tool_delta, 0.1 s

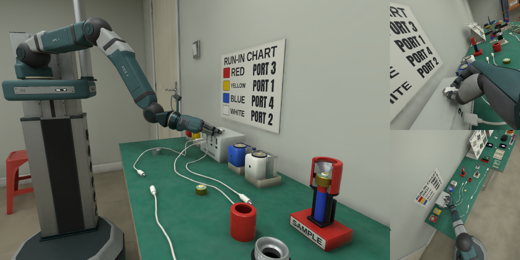R 74 162 744, 87 37 33, 36 0 -93, 3, tips 16 33 124, 16 59 125, 6 44 67. Base. Camera 1060, 0 21 98, 100 1 0

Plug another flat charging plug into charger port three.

R502500486499499501497t503534484i507467482m500500497 B500500500
